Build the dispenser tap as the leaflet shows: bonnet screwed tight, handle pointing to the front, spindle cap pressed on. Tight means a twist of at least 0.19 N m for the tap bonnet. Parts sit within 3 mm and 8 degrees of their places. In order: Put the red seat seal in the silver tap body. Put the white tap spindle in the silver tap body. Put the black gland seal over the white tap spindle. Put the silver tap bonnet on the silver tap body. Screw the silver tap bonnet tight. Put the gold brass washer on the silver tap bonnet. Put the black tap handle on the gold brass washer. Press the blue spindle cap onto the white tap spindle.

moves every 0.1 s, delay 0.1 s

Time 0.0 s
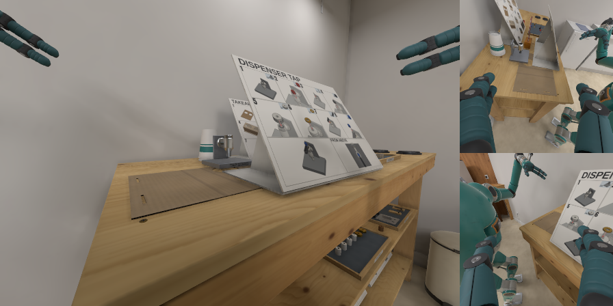C505 R561472289405529509510503599126t500425646i512574647m488574647e629517242 L426459308577547543555484418126t500575645i512426647m488426647e365495246 E499505

hold
R500497500e502496498 L500497500
R500491499e504487494 L500490499e501492500
R500483499501500500500e504477492 L500482498501500500500e501484500
R500476499e504471493 L500475498e501478499
R500471499501500500500e505468495 L500471499501500500500e501472499
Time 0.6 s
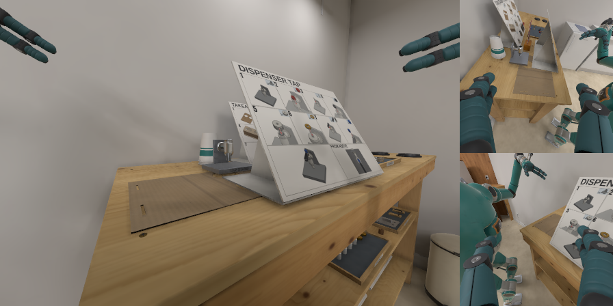C505 R561471288405529509510502599126t500425646i512574647m488574647e630516240 L426458307577547543555485418126t500575645i512426647m488426647e365496246 E499505

R500473499e503470495 L500473499e501474498
R500476499e501473494 L500476499e501476497
R500479499e500475494 L500478499e502477495
R500479499501500500500e500475494 L500478499501500500500e502477494
R500479499e499475494 L500479500e502477494
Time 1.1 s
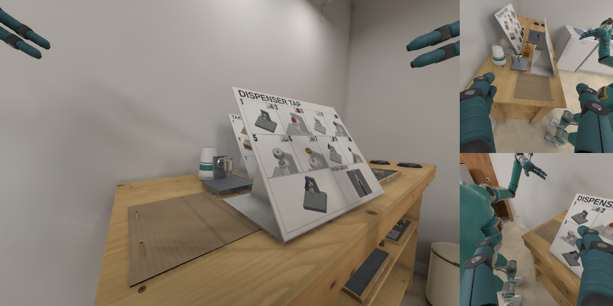C505 R561471286405529509510501599126t500425646i512574647m488574647e632514235 L426458305577546543555486418126t500575645i512426647m488426647e366496243 E499505

R500481500e499476494 L500481500e502478493
R500483501e499476493 L500484501499500500500e502478492
R500489502498500500500e498479492 L500489503498500500500e503480491
R500497503e497485492 L500498504498500500500e503487491
R500503503498500499500 L500504504
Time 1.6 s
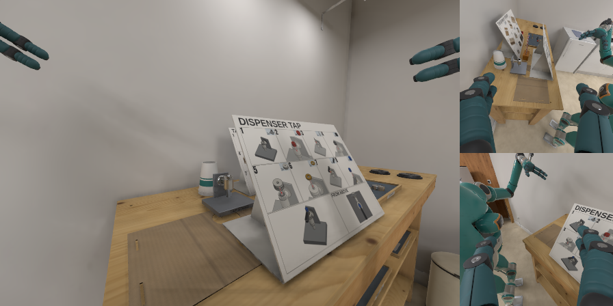C505 R561477285405528509510502600126t500425646i512574647m488574647e631517231 L426464304577547543555485418126t500575645i512426647m488426647e367499238 E499505

L500504502499499500500
hold
hold
hold
L500499500
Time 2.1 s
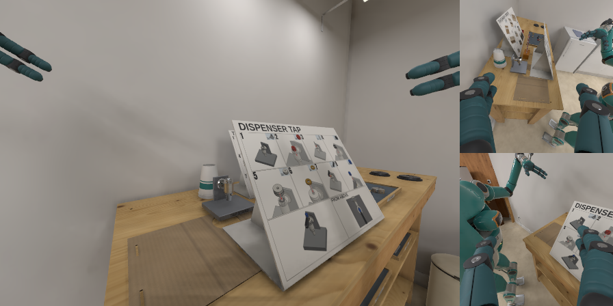C505 R561480286405529509510503599126t500425646i512574647m488574647e631516229 L426467305577547543555484418126t500575645i512426647m488426647e368499236 E499505

L501499501
L504499502499500500500
L508499504498500500500
L511500506498500501500
L513500507498500501500
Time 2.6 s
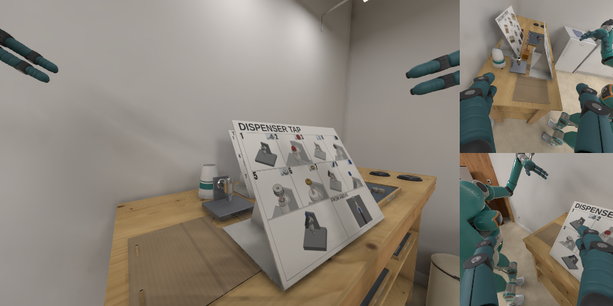C505 R561480285405529509510503599126t500425646i512574647m488574647e631516229 L429467306577548542555482418126t500575645i512426647m488426647e368498237 E499505

L516500509497499501500
L519500510496499501500e506493515
L522501511496499501500e507492517
L525501511496498502500
L527502512495498502500
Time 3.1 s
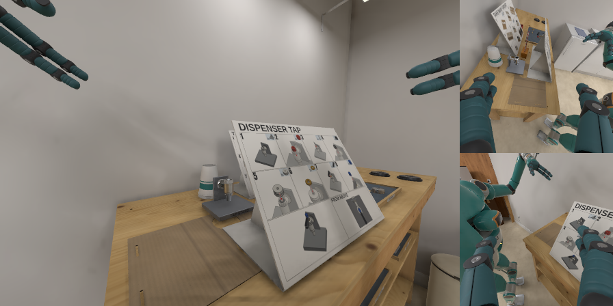C505 R561480286405530509510503599126t500425646i512574647m488574647e631516229 L439468312575553539557478421126t500575645i512426647m488426647e370494244 E499505

L528501511495498502500e507484517
L529502512495497503500e507481516
L529502512496496504500e508479516
L529503511497495505500e510479516
L529504510496495505500e510478515
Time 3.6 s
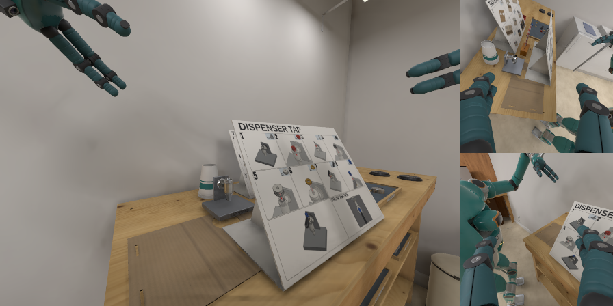C505 R561480285405529509510503599126t500425646i512574647m488574647e631516229 L456470319568562539564475427126t500575645i512426647m488426647e375483255 E499505

L528504510497495505500e510475514
L526505511497493505500e510474513
L523505510498492505500e510473511
L521504509499492506500e510471508
L518505509500492506500e510471506
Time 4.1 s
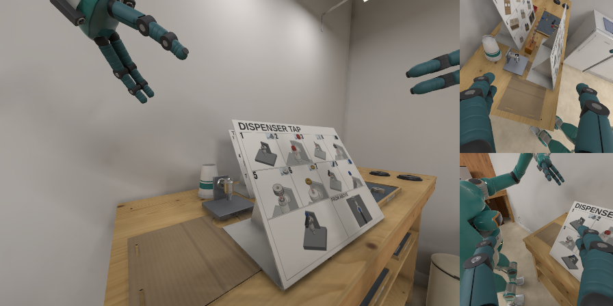C505 R561479285405529509510503599126t500425646i512574647m488574647e631516229 L468472324558569543574478436126t500575645i512426647m488426647e380471261 E499505

R500500500 L515504510501492505500e510470504
L510506511501491505500e510471503
L507503511502490505500e510469500
L504502510502490505500e510471499
L500500510503490504500e509471496
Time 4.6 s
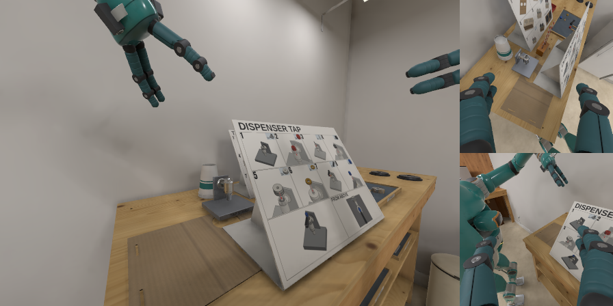C505 R561479285405529509510503599126t500425646i512574647m488574647e631516229 L473475330543573553585487449126t500575645i512426647m488426647e386455264 E499505

L497502511503490504500e508473495
L494499510504490503500e507474493
L492498510504490503500e508477494
L490496510504490503500e506478492
L489495509504491502500e507479492
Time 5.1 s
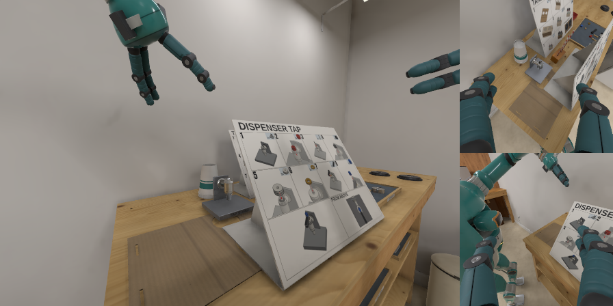C505 R561479285405529509510503599126t500425646i512574647m488574647e631516229 L470474336527572564594495465126t500575645i512426647m488426647e390441261 E499505

L488495508504492501500e504481490
L487495507504492501500e503483490
L487494506504493501500e503485491
L488494506504494501500e503487492
L489495505503494501500e503488493
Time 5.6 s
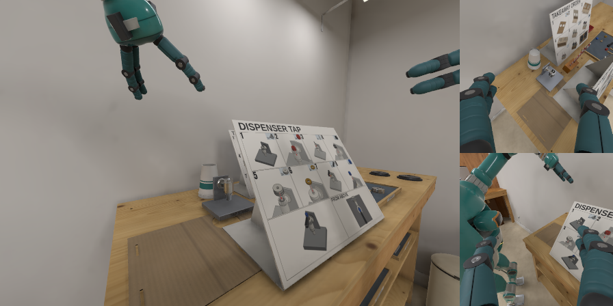C505 R561479285405529509510503599126t500425646i512574647m488574647e631516229 L463471340516567572598499479126t500575645i512426647m488426647e393431256 E499505

L491495504502495500500e502490494
Re500500499 L493497503502496500500e502493495
L494497503e500495495
L496498501501498500500e500497497
L498498500e499499498
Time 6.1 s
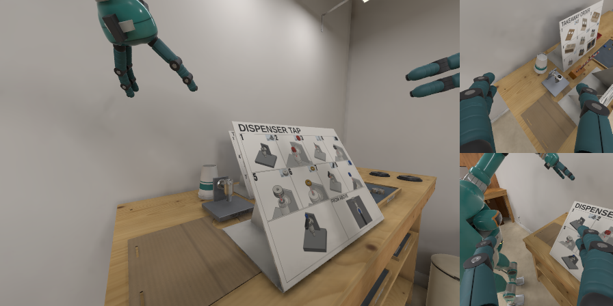C505 R561480286405529509510503599126t500425646i512574647m488574647e631516229 L459470342511565575599500486126t500575645i512426647m488426647e394427253 E499505

L499499500e500499499
hold
hold
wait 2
B501499500
B502497500
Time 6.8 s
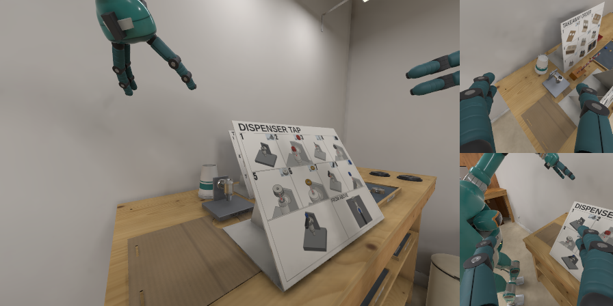C505 R561480285405529509510503599126t500425646i512574647m488574647e631516229 L458469342510564576599500487126t500575645i512426647m488426647e394427252 E499505

B503494500
B504492500
B506490500
B507489501
B508487501
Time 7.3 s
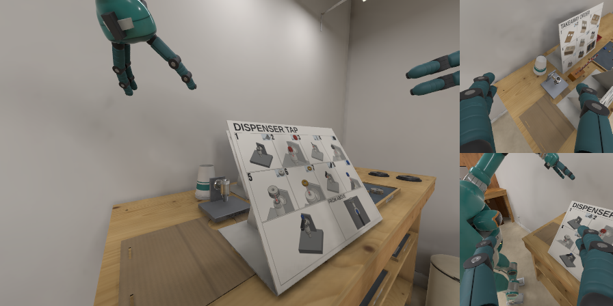C505 R561480285405529509510503599126t500425646i512574647m488574647e631516229 L458469342510564576599500487126t500575645i512426647m488426647e394427253 E499505

B509485500
B510483500
B511481501
B512479501
B513477500
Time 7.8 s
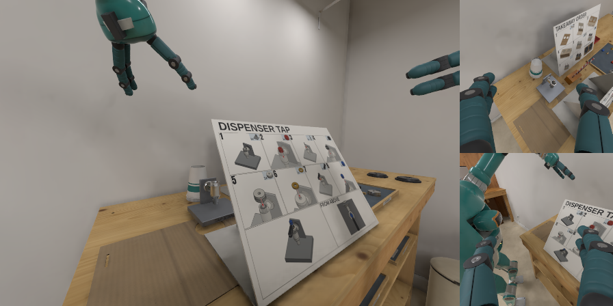C505 R561480285405529509510503599126t500425646i512574647m488574647e631516229 L458469342510564576599500487126t500575645i512426647m488426647e394427253 E499505

B513476500
B514474501
B516473501
B517471501
B518470501
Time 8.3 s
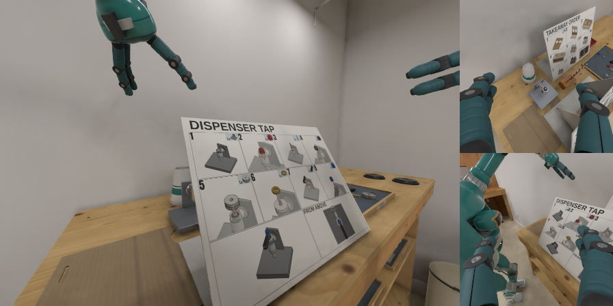C505 R561480285405529509510503599126t500425646i512574647m488574647e631516229 L458469342510564576599500487126t500575645i512426647m488426647e394427253 E499505

B518469501
B519467501
B519466501
B520465501
B521464501
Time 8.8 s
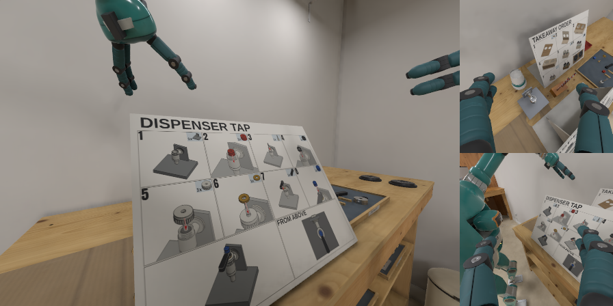C505 R561480285405529509510503599126t500425646i512574647m488574647e631516229 L458469342510564576599500487126t500575645i512426647m488426647e394427253 E499505

B522463501
B522462501
B522461501
B522461501
B523461501
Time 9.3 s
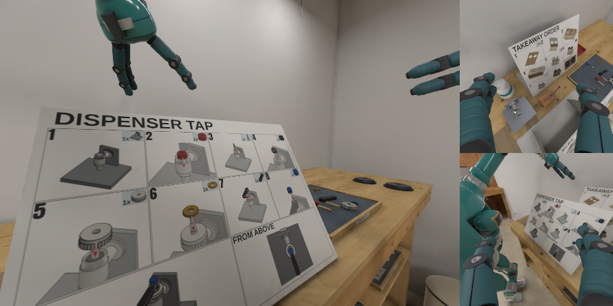C505 R561480285405530509510503599126t500425646i512574647m488574647e631516229 L458469342510564576599500487126t500575645i512426647m488426647e394427252 E499505

B523460501
B524459501
B524459501
B524459501
B523459501
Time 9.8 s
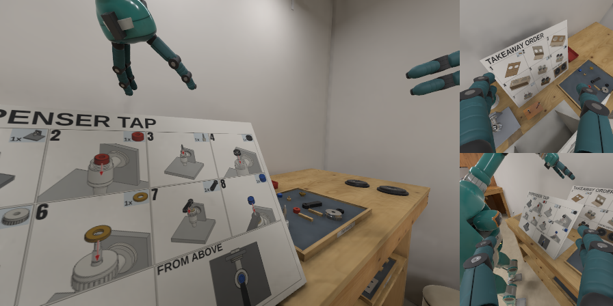C505 R561480285405529509510503599126t500425646i512574647m488574647e631516229 L458469342510564576599500487126t500575645i512426647m488426647e394427252 E499505

B523459502
B523460502
B524460501
B524459501
B523460501
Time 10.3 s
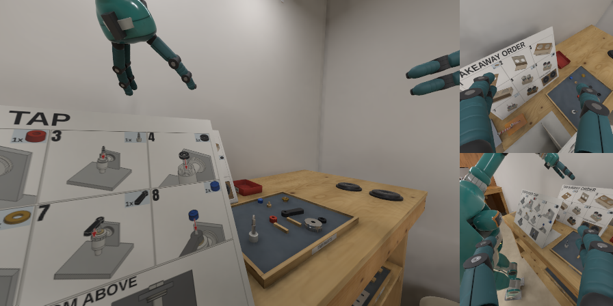C505 R561480285405529509510503599126t500425646i512574647m488574647e631516229 L458469342510564576599500487126t500575645i512426647m488426647e394427253 E499505

B522461501
B522462501
B522462501
B521463501
B521465501
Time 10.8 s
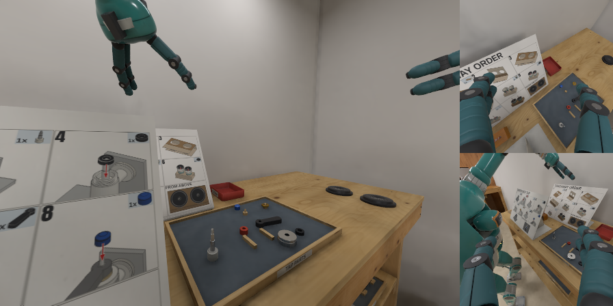C505 R561480285405529509510503599126t500425646i512574647m488574647e631516229 L458469342510564576599500487126t500575645i512426647m488426647e394427253 E499505

B520465501
B519466501
B519467501
B518469501
B517470501
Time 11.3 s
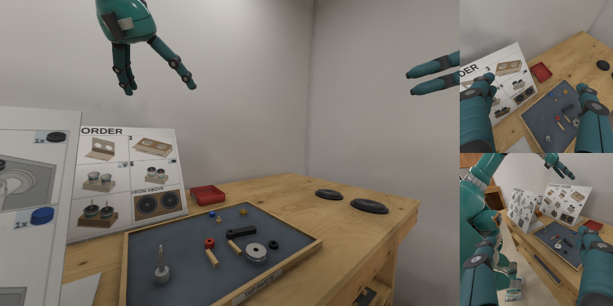C505 R561480285405529509510503599126t500425646i512574647m488574647e631516229 L458469342510564576599500487126t500575645i512426647m488426647e394427252 E499505

B517471501
B516473501
B515475500
B514476500
B513478501
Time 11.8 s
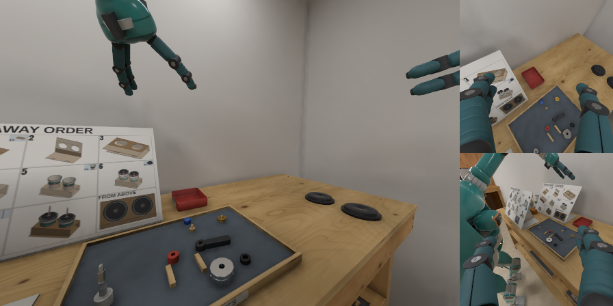C505 R561480285405529509510503599126t500425646i512574647m488574647e631516229 L458469342510564576599500487126t500575645i512426647m488426647e393427252 E499505

B512479501
B510481500
B509483500
B509485501
B508487501
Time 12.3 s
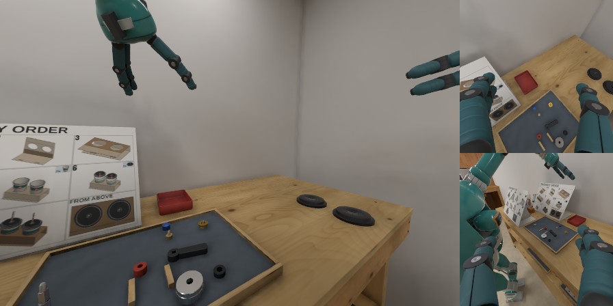C505 R561480285405529509510503599126t500425646i512574647m488574647e631516229 L458469342510564576599500487126t500575645i512426647m488426647e394427252 E499505

B507489500
B505491500
B504493500
B503495500
B502496500
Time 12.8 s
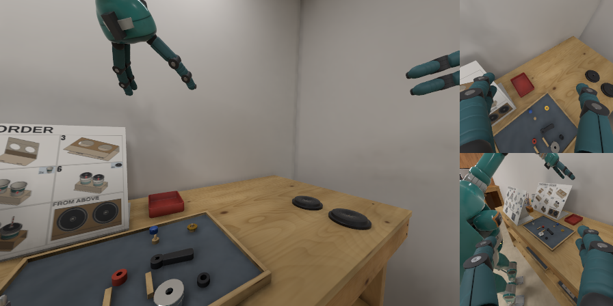C505 R561480285405529509510503599126t500425646i512574647m488574647e631516229 L458469342510564576599500487126t500575645i512426647m488426647e394427252 E499505

hold
hold
hold
hold
hold
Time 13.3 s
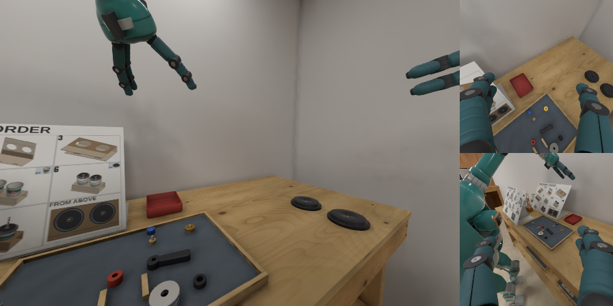C505 R561480285405529509510503599126t500425646i512574647m488574647e631516229 L458469342510564576599500487126t500575645i512426647m488426647e394427253 E499505

hold
hold
hold
E502501
E517506
E546516
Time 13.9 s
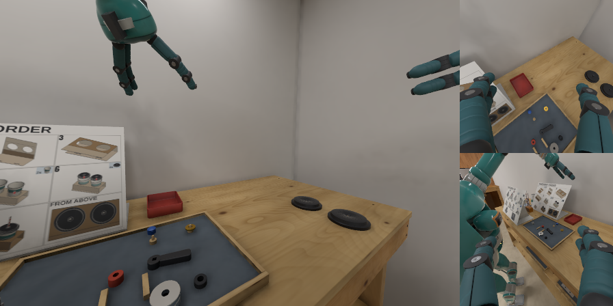C506 R561480285405529509511503599126t500425646i512574647m488574647e631516228 L459469342510564576599500487126t500575645i512426647m488426647e394426253 E500505

E581527
E610537
E626543
E627544
E612539
